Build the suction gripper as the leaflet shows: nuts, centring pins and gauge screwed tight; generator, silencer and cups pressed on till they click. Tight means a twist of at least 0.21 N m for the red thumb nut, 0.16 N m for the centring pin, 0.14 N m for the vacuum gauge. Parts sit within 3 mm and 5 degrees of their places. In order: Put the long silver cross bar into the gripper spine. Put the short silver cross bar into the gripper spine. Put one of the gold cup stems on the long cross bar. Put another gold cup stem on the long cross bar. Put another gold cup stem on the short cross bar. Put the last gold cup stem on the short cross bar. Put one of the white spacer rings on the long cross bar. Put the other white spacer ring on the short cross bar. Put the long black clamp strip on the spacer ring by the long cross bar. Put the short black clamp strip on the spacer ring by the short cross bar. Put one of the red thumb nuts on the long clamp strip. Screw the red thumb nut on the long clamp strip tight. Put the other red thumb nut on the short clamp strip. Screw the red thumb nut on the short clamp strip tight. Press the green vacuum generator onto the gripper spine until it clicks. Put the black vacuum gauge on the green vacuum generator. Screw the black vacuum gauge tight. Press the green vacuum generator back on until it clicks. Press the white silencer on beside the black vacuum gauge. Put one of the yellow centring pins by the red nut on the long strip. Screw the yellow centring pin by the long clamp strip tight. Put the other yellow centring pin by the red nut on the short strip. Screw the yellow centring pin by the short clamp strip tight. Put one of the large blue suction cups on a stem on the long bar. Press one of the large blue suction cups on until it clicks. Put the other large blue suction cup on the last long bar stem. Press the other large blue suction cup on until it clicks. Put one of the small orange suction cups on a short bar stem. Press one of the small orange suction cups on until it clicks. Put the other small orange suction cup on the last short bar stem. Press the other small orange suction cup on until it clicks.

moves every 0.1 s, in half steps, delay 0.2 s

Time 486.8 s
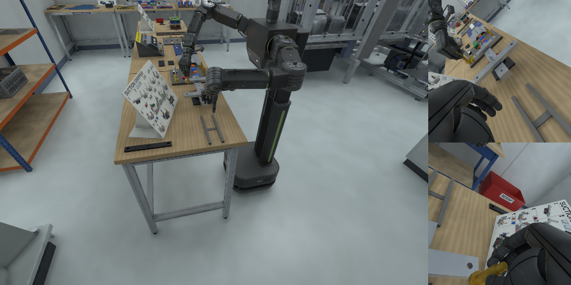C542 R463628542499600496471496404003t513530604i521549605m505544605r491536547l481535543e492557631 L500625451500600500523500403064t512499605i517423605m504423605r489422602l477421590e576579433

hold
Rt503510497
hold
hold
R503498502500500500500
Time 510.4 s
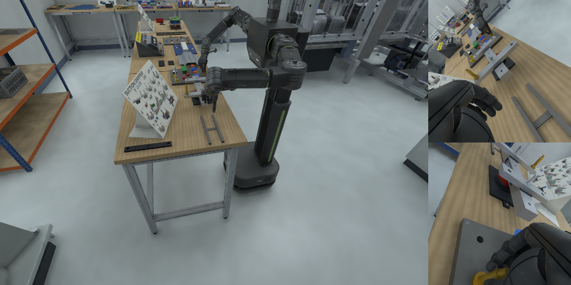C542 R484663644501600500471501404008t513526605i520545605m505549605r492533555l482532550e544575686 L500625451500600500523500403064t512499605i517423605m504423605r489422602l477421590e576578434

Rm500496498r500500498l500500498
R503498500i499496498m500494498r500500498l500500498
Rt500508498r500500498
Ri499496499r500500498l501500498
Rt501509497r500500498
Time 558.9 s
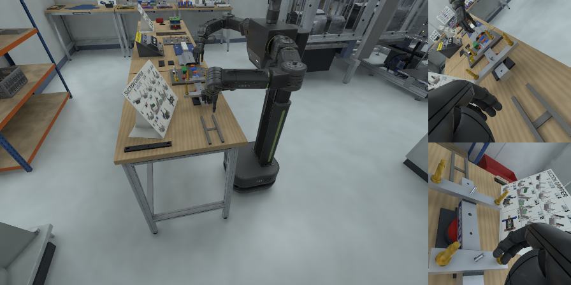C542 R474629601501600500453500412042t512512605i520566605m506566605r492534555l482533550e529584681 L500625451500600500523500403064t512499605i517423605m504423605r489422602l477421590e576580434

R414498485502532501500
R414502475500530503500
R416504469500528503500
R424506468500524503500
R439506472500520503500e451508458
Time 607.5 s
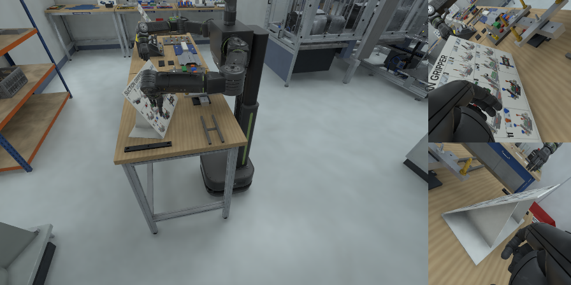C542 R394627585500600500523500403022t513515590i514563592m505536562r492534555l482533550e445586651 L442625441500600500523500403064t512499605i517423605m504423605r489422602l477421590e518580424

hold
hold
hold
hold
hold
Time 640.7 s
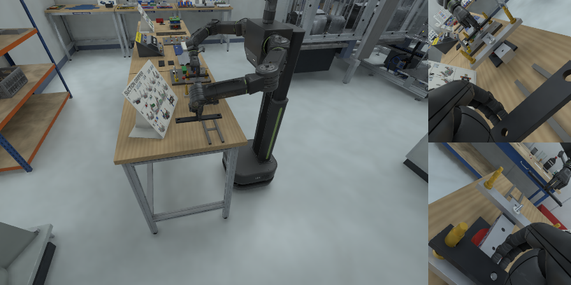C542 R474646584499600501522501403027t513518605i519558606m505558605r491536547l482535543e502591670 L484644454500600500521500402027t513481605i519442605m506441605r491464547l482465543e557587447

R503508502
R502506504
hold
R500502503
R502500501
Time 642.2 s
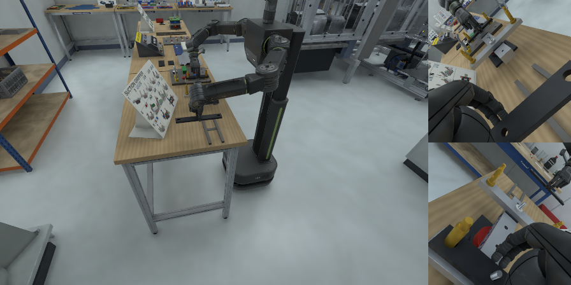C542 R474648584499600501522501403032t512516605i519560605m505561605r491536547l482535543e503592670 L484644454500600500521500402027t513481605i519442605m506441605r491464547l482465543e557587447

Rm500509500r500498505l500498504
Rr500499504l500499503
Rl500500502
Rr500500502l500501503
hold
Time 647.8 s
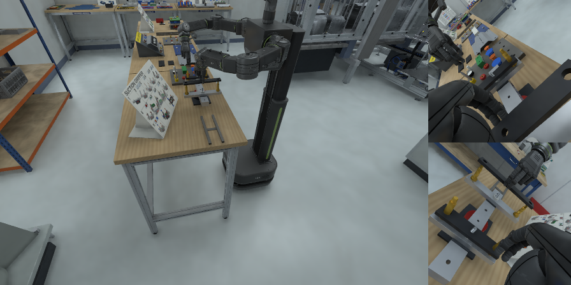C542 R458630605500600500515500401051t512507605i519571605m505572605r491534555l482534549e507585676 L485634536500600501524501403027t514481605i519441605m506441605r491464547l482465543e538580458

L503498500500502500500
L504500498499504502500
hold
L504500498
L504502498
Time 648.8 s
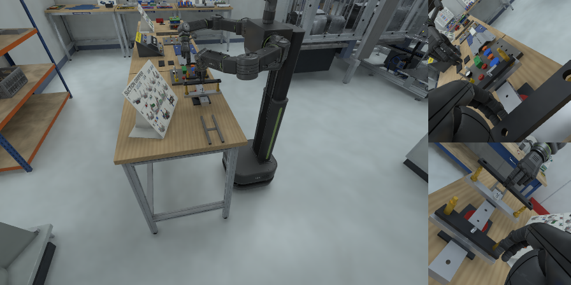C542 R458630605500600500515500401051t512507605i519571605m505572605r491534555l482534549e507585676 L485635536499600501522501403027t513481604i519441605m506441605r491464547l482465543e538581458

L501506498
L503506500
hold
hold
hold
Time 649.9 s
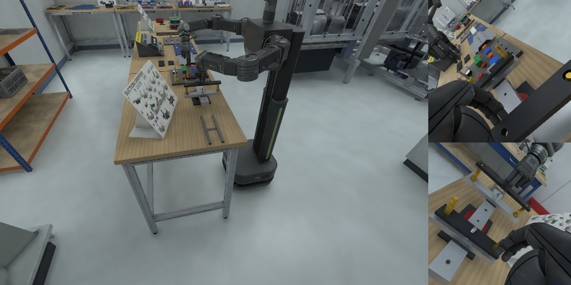C542 R458630605500600500515500401051t512507605i519571605m505572605r491534555l482534549e507585676 L485638536498600501524502403027t513481604i519441605m506441605r491464547l482465543e538582457

hold
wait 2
L502498497
L502500497501500498500
hold
L501502498
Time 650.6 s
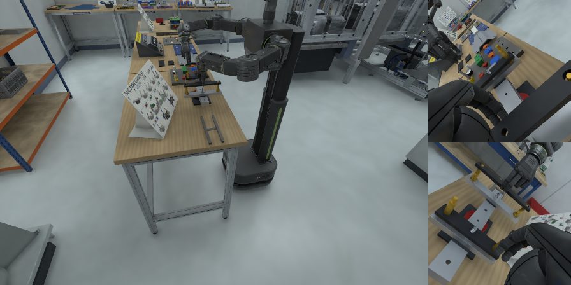C542 R458630605500600500515500401051t512507605i519571605m505572605r491534555l482534549e507585676 L485638536498600502524502403027t513481604i519441605m506441605r491464547l482465543e538583457

L503502500
L503504500
L504504501
L504506501
L503506500
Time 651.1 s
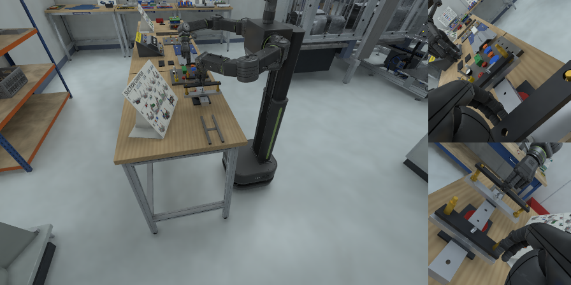C542 R458630605500600500515500401051t512507605i519571605m505572605r491534555l482534549e507585676 L485639536498600502524502403027t513481604i519442605m506441605r491464547l482465543e538583458

L503506500
L501506498
L503506500
L503506500
L503506500
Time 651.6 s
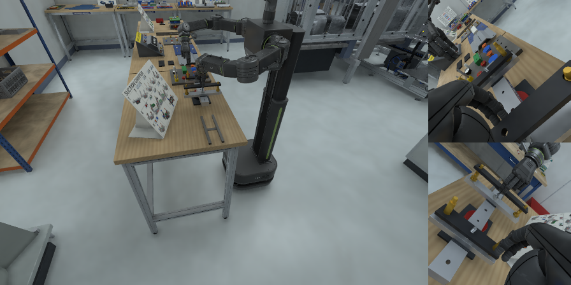C542 R458630605500600500515500401051t512507605i519571605m505572605r491534555l482534549e507585676 L485641536499600502524502403027t513481604i519442605m506441605r491464547l482465543e538584458

L503506500
L501508498
L501508498
L503506500
L503506500
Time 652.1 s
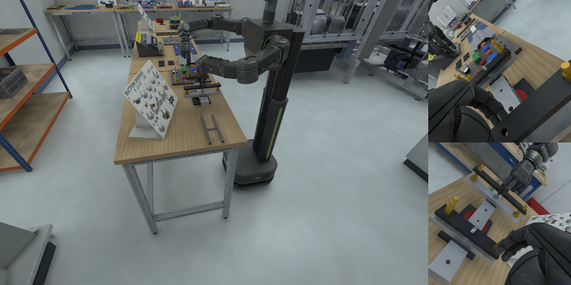C542 R458630605500600500515500401051t512507605i519571605m505572605r491534555l482534549e507585676 L485643536499600502524502403027t513481604i519442605m506441605r491464547l482465543e538585458

L504506501
L503506500
L503506500
L503506500
L503506500
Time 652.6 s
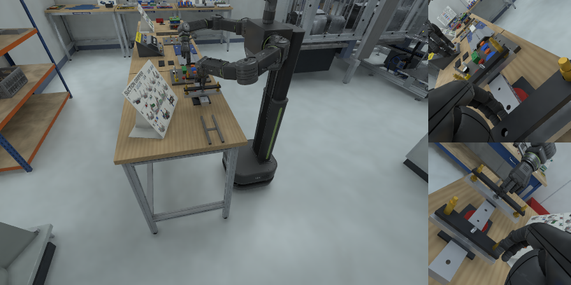C542 R458630605500600500515500401051t512507605i519571605m505572605r491534555l482534549e507585676 L485645536498600502524502403027t513481604i519441605m506441605r491464547l482465543e538586458

L504506498
L504506498
L504506498
L503506500
L503506500
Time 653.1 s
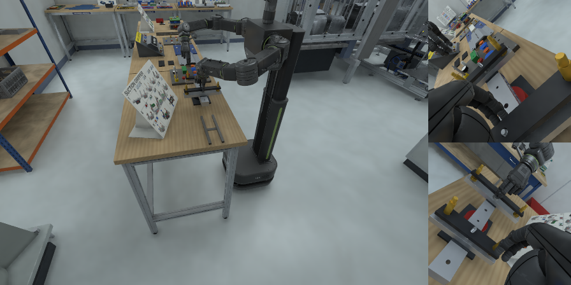C542 R458630605500600500515500401051t512507605i519571605m505572605r491534555l482534549e507585676 L485646536499600502524502403027t513481604i519442605m506441605r491464547l482465543e538587458

L502506501
L503506500
L502504501
L503502500
hold
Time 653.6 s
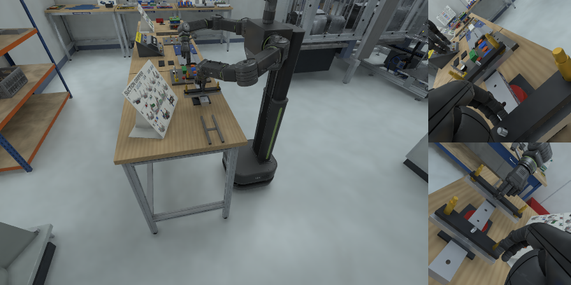C542 R458630605500600500515500401051t512507605i519571605m505572605r491534555l482534549e507585676 L485648536498600502524502403027t513481604i519442605m506441605r491464547l482465543e538588458

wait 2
L503498500t501493499i500504499m500503499
Lt500501500i500501500m500501500
Li500499500m500499500
Lt500501500i500498500m500498500
Lt500501500i500497500m500497500
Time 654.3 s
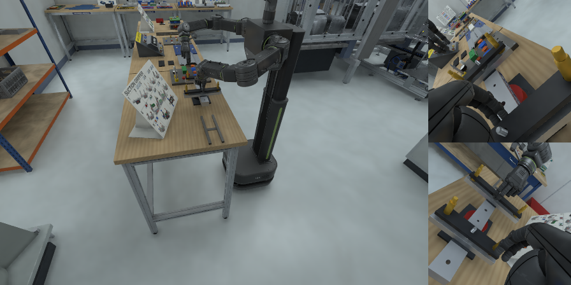C542 R458630605500600500515500401051t512507605i519571605m505572605r491534555l482534549e507585676 L485648536498600502524502403030t513483605i520441606m506441605r491464547l482465543e537588458

Lt500502500i500497500m500497500
Lt500508500i500491500m500492500r500502502l500501503
Lt500509500i500490500m500490500r500501503
Lt500507500r500502506l501502505
Ll500500503
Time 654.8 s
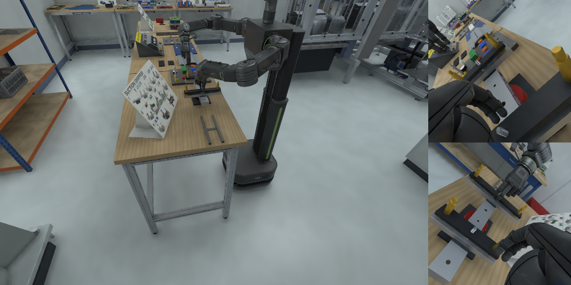C542 R458630605500600500515500401051t512507605i519571605m505572605r491534555l482534549e507585676 L485648536498600502524502403045t513490605i520432606m506433605r491465549l482466545e537588458

Lr500500503
Lr500500502l500500501
Ll500500501
Lr500500502l501501502
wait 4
L503484500
L501466498
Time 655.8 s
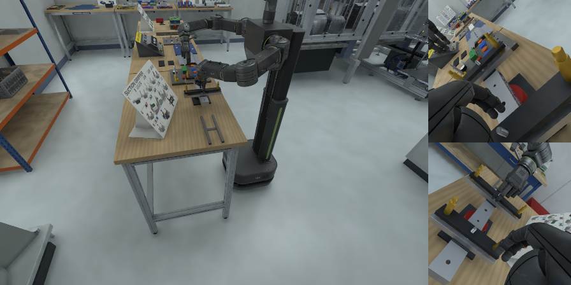C542 R458630605500600500515500401051t512507605i519571605m505572605r491534555l482534549e507585676 L485648536498600502524502403052t513493605i520429606m506428605r491466555l482467550e537588458

L502444497e504470495
L505430494
L507430488
L510440477
L513454452504500501500
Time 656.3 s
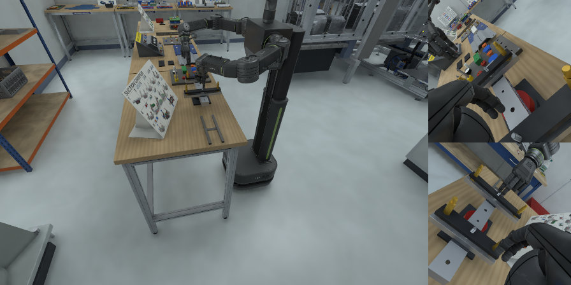C542 R458630605500600500515500401051t512507605i519571605m505572605r491534555l482534549e507584676 L485637535498600502524502403052t513493605i520429606m506428605r491466555l482467550e539583457

L520464427507502500500
R504498498 L527474400513502500500
L532478384514502501500
L533486380514502501500e594510458
L532492381514500501500e587506468
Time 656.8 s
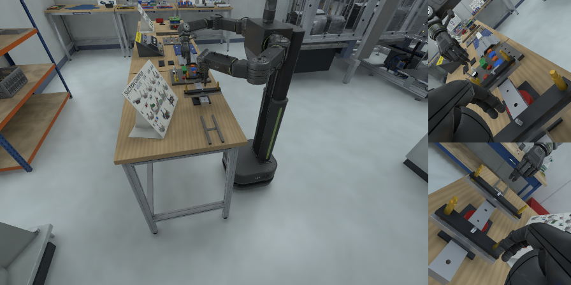C542 R458630605500600500515500401051t512507605i519571605m505572605r491534555l482534549e508584676 L489630520498600508523508403052t513493605i520429606m506428605r491466555l482467550e553583449

L530498390513500502500
L528502396512500501500
L526502399512500501500
L524502398512500501500
L522502397512500504500
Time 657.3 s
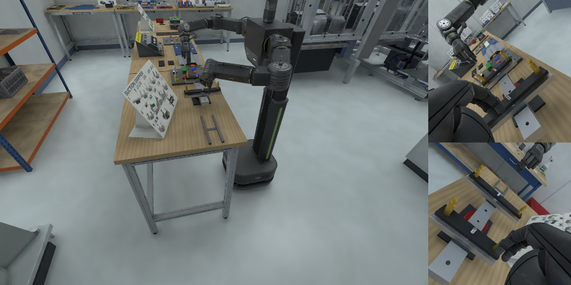C542 R458630605500600500515500401051t512507605i519571605m505572605r491534555l482534549e507584676 L495629496496598518523519404052t513493605i520429606m506428605r491466555l482467550e570585443

L521502398512500504500
L523504400512500504500
L524504401512500501500
L524506408512500501500
L523506420509500502500
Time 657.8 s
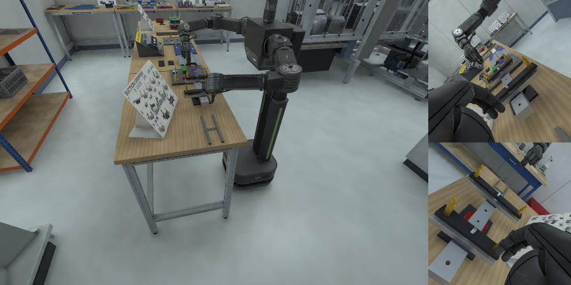C542 R458630605500600500515500401051t512507605i519571605m505572605r491534555l482534549e507584676 L500629474493596528523529407052t513493605i520429606m506428605r491466555l482467550e578586442

L518506439506500502500e498498499
L514504455504500501500e496492499
hold
L504500491
hold
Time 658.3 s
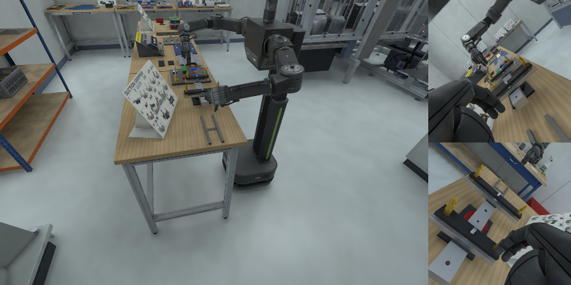C542 R458630605500600500515500401051t512507605i519571605m505572605r491534555l482534549e507584676 L503630461492594533522534409052t513493605i520429606m506428605r491466555l482467550e579585442

hold
L502498501
hold
hold
L500498503
hold
L500500503
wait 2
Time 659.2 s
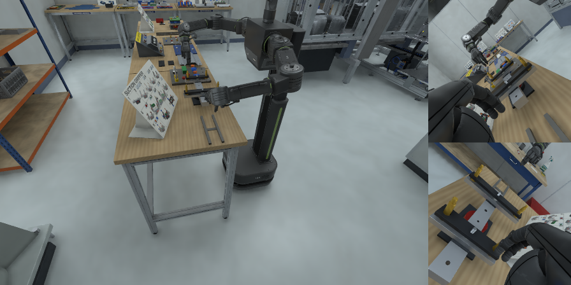C542 R458630605500600500515500401051t512507605i519571605m505572605r491534555l482534549e507584676 L503630461493594533522534409052t513493605i520429606m506428605r491466555l482467550e579585442

Rt500499500i500501500m500499500
Rt500496501i499505501m499490497
Rt500489500i496512500m499475484
Rt501485499i495515499m499469469
Rt501486498i495512498m501475465
Rt500491498m501489475l501499501
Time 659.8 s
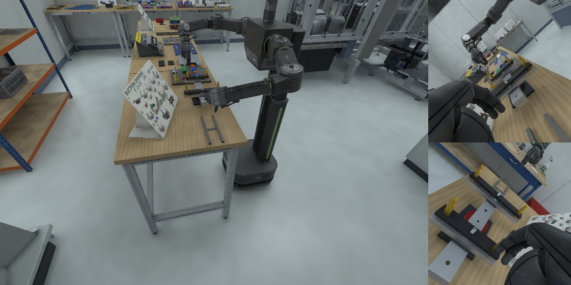C542 R458630605500600500515500401053t512501605i517580606m504554597r491534555l482534549e507584676 L503630461493594533522534409052t513493605i520429606m506428605r491466555l482467550e579585442

Ri498502499m501497489
Rm500499495
Rm500500496
R501500506500504500500t500510501i500495501
R498502513500510500500t500516502i500490501
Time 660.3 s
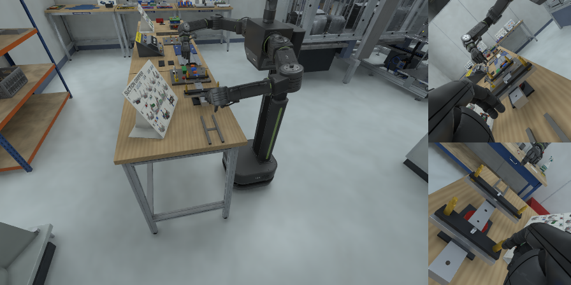C542 R458630605500600500515500401060t513489603i513587604m505536565r491534555l482533550e507584676 L503630461493594533522534409052t513493605i520429606m506428605r491466555l482467550e579585442

R492508521500518500500t500516501i500488500
R486512532500526500500t500513500
R480520540499534502500t500504500i500492499
R475524546499538502500t500504500
R475530546500540500500t500504500
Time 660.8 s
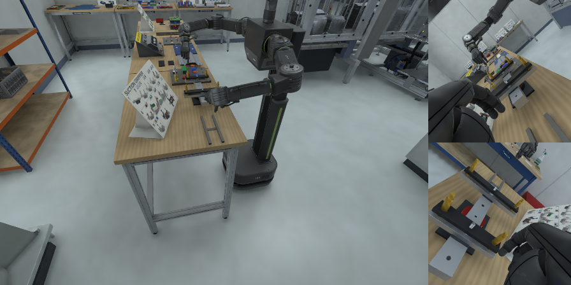C542 R456631609500600500504500400035t513507605i513574605m505537562r491534555l482533550e510585679 L503630461493594533522534409052t513493605i520429606m506428605r491466555l482467550e579585442

R475536544500540500500t500510499i500493500m500500498r500500499l500500499
R477540538500538500500t500499500i500499500m500499500r500499500l500500501
R479544534500536500500t500499500m500500501l500500501 L502498501
R482544531500532500500t500496500m500500501l500500501
R482546527500530503500t500499500
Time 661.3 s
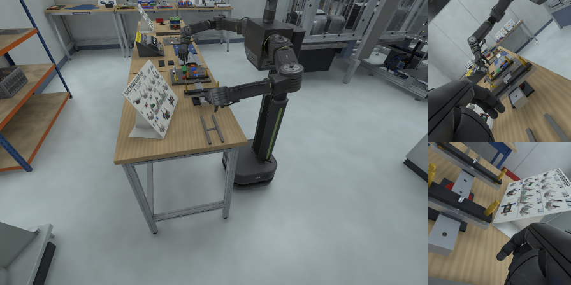C542 R450639618501600500475500403026t513513604i513567605m505536562r491534555l482533550e515586682 L503630461493594533522534409052t513493605i520429606m506428605r491466555l482467550e579585442

R484550525500528503500r500501500
R486556522500524503500
R487558518500522500500
R489556512500518500500
R491550508500514500500
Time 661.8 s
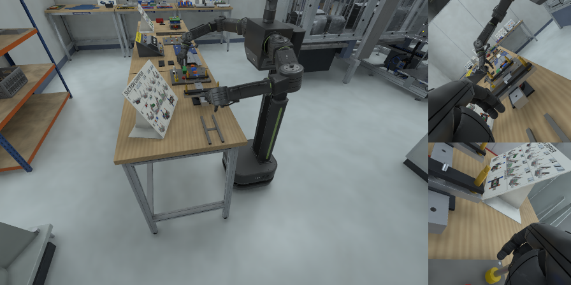C542 R446650623500600500455500411029t512510604i513568605m505536562r491534556l482533550e516589683 L503630461493594533522534409052t513493605i520429606m506428605r491466555l482467550e579585442

R496540505500510500500
R498528503
hold
hold
hold
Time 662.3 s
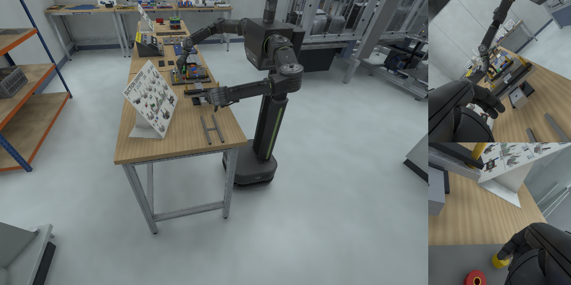C542 R444659624501600500447500415029t512510604i513568605m505536562r491534556l482533550e515592681 L502630461493594533522534409052t513493605i520429606m506428605r491466555l482467550e579585442

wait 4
R502498501
hold
hold
R502502501502498501500
R503508502500494503500
R503514502499488502500
R503520502499486502500
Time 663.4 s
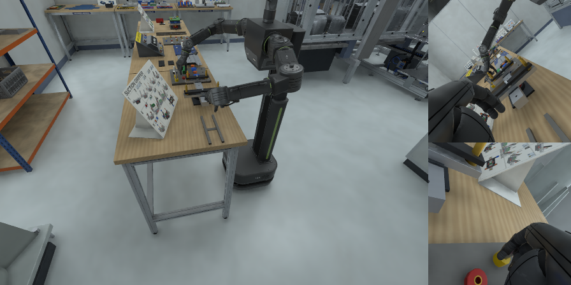C542 R444660625500600500448500414029t512510604i513568605m505536562r491534556l482533550e515592681 L502630461493594533522534409052t513493605i520429606m506428605r491466555l482467550e579585442

R503528502500488500500
R504532501
R502532501
R502526501
R500520500
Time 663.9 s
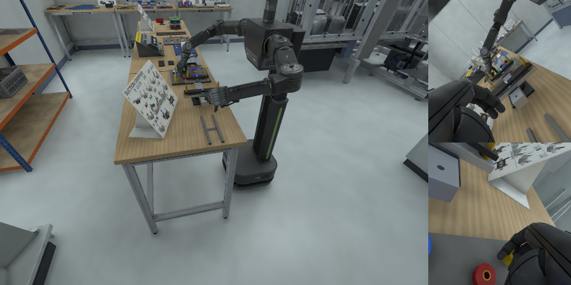C542 R445666625500600500455500411029t512510604i513568605m505536562r491534556l482533550e514595680 L502630461493594533522534409052t513493605i520429606m506428605r491466555l482467550e579585442

R502514501
hold
R502502501
hold
hold
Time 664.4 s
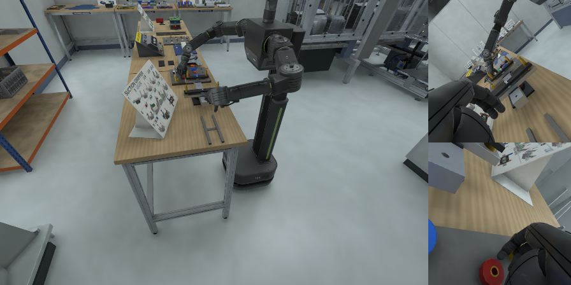C542 R444669625500600500455500411029t512510604i513568605m505536562r491534556l482533550e513596679 L503630461493594533522534409052t513493605i520429606m506428605r491466555l482467550e579585442

Rt500505500i500495500
R503500500
Rt500505500i500495500
Rt500504500i500496500
Rt500504500i500496500
Rt500504500i500496500
Rt500504500i500496500
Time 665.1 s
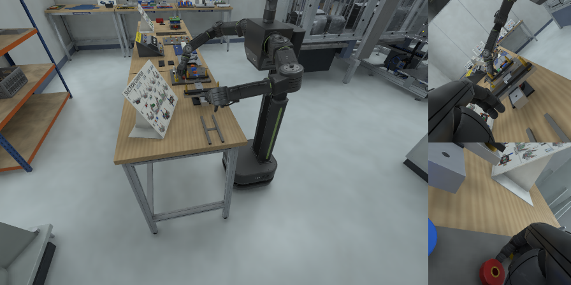C542 R444669625500600500455500411020t513517605i513562605m505536562r491534556l482533550e513596679 L502630461493594533522534409052t513493605i520429606m506428605r491466555l482467550e579585442

Rt500504500i500496500
Rt500501500i500499500
Rt500506499i500495499m500500499r500500499l500500499
Rt501510498i501490498m500500497r500500497l500500498
Rl501500498
Rt501511497i501489497m500500497l501500498
Rm500500497r500500498l501500498
Rr500500498
Rm500500497r500500498l500500498
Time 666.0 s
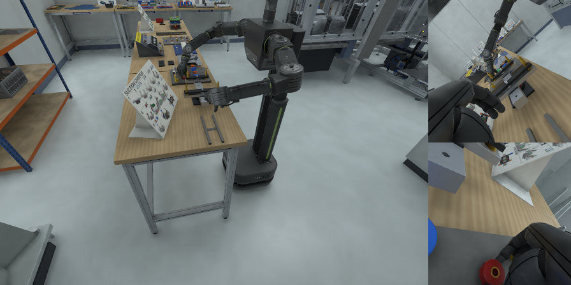C542 R444669625500600500455500411015t513520604i513559605m505536559r492534553l483533548e513596679 L502630461493594533522534409052t513493605i520429606m506428605r491466555l482467550e579585442

hold
Rm500500497r500500498l500500498
hold
hold
Rt500511498m500501498r500501498l500501498
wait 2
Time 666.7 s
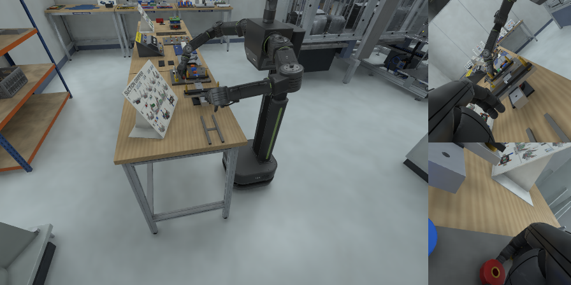C542 R444669625500600500455500411015t513520604i512558605m505537554r492534549l482533545e513596679 L502630461493594533522534409052t513493605i520429606m506428605r491466555l482467550e579585442

hold
R502498501
R500496500r500501499l500501499
R500494500
R502490501
R502488501
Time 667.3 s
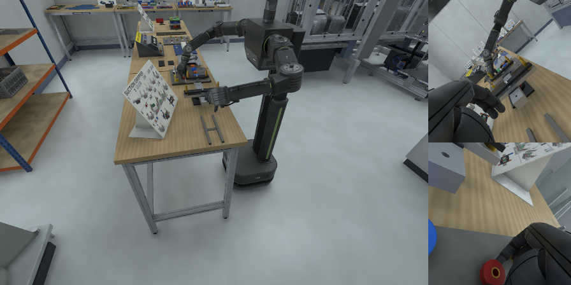C542 R444669625500600500455500411015t512520604i512558605m505538553r492535547l482535543e513596679 L502630461493594533522534409052t513493605i520429606m506428605r491466555l482467550e579585442

R503484502
R502484501
R503484500
R503484500
R503484500
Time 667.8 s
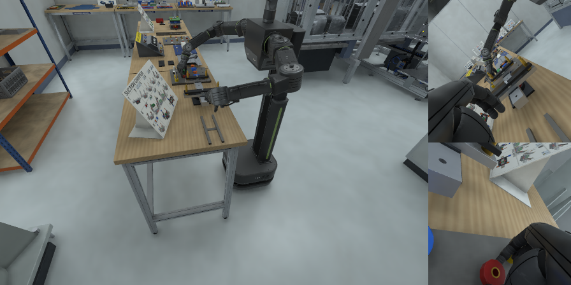C542 R444666625500600500455500411015t512520604i512558605m505538553r492536547l482535542e513595680 L503630461493594533522534409052t513493605i520429606m506428605r491466555l482467550e579585442

R504484501
R504484501
R502484501
R502486501
R502488501
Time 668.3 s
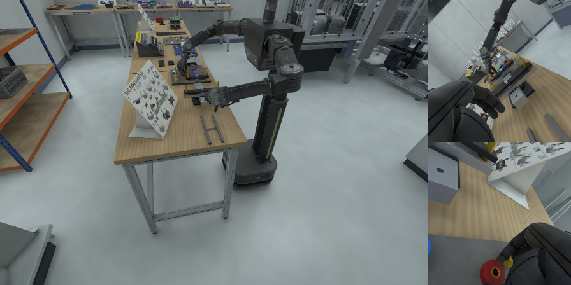C542 R445663625500600500455500411015t512520604i512558605m505538553r492536547l482535542e514594680 L502630461493594533522534409052t513493605i520429606m506428605r491466555l482467550e579585442

hold
R502496501
hold
hold
R502484501500498500500e497488500
R504468501
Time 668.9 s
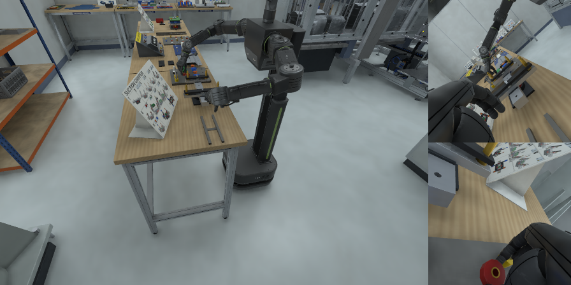C542 R445662625500600500455500411015t512520604i512558605m505538553r492536547l482535542e514593681 L502630461493594533522534409052t513493605i520429606m506428605r491466555l482467550e579585442

R507446498
R509430492500496500500
R514418485500494500500
R521414478500490497500
R527420470500488497500
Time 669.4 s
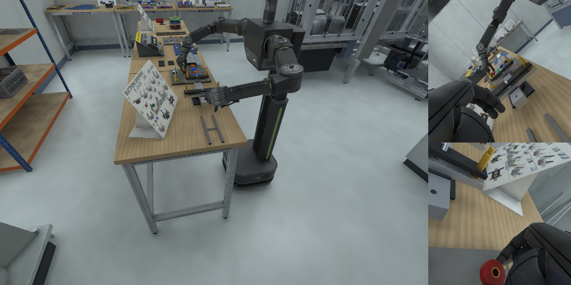C542 R446651624499600500457500410015t512520604i512558605m505538553r492536547l482535542e516589682 L503630461493594533522534409052t513493605i520429606m506428605r491466555l482467550e579585442

R532428461498486499500
R541438448500480500500
R551444438500476500500
R560448427500472500500
R564454421498470499500e478486486
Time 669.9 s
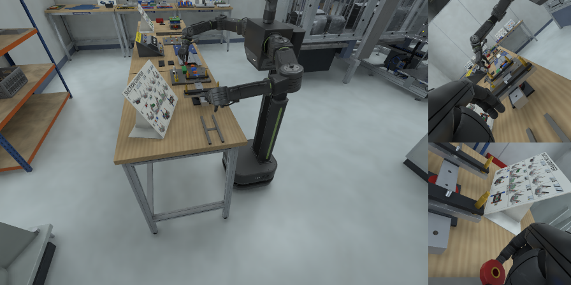C542 R453636614500600500468500405015t512520604i512558605m505538553r492536547l482535542e516586683 L502630461493594533522534409052t513493605i520429606m506428605r491466555l482467550e579585442

R561462416498470499500 Le497498500
R555474414500470497500
R549486412500472497500
R545498414498474499500
R542504411500476500500
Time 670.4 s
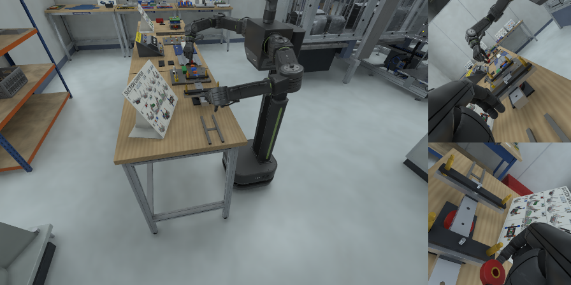C542 R465628596500600500489500401015t512520604i512558605m505538553r492536547l482535542e510583678 L503630461493594533522534409052t513493605i520429606m506428605r491466555l482467550e579585442

R541504408500478500500
R540502407500478500500 L503498502
R538502406497478500500
R537504408497480500500
R534506408497482500500
